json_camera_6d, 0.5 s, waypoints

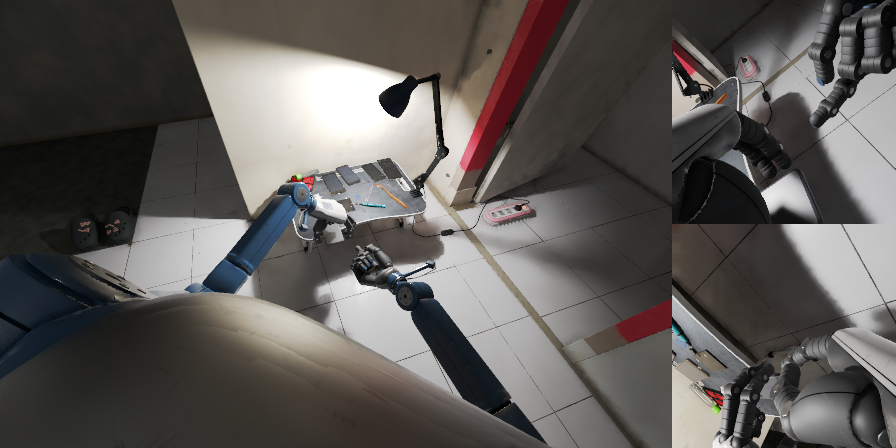R 83 63 954, -56 -77 31, -15 46 87, 0, tips 46 111 134, 41 156 172, 7 57 91, -14 54 83, -31 53 78. L -10 50 1079, 1 64 77, -96 21 -16, 95, tips 22 -8 176, 33 -124 178, 9 -125 178, -14 -57 94, -30 -55 85. Camera 1114, 0 -65 -76
{"right": {"position": [0.083, 0.063, 0.954], "rotation": [0.816, -0.442, 0.373, -0.147, 0.465, 0.873], "gripper": 0.000, "thumb": [0.046, 0.111, 0.134], "index": [0.041, 0.156, 0.172], "middle": [0.007, 0.057, 0.091], "ring": [-0.014, 0.054, 0.083], "little": [-0.031, 0.053, 0.078]}, "left": {"position": [-0.010, 0.050, 1.079], "rotation": [0.267, 0.740, -0.617, -0.964, 0.210, -0.165], "gripper": 0.095, "thumb": [0.022, -0.008, 0.176], "index": [0.033, -0.124, 0.178], "middle": [0.009, -0.125, 0.178], "ring": [-0.014, -0.057, 0.094], "little": [-0.030, -0.055, 0.085]}}

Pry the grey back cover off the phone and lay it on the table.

{"right": {"position": [0.083, 0.063, 0.954], "rotation": [0.816, -0.442, 0.373, -0.147, 0.465, 0.873], "gripper": 0.000, "thumb": [0.046, 0.112, 0.135], "index": [0.041, 0.156, 0.172], "middle": [0.007, 0.057, 0.090], "ring": [-0.014, 0.054, 0.083], "little": [-0.031, 0.053, 0.077]}, "left": {"position": [-0.010, 0.050, 1.079], "rotation": [0.267, 0.740, -0.617, -0.964, 0.210, -0.165], "gripper": 0.076, "thumb": [0.022, -0.018, 0.176], "index": [0.033, -0.114, 0.178], "middle": [0.009, -0.115, 0.178], "ring": [-0.014, -0.057, 0.094], "little": [-0.029, -0.056, 0.085]}}
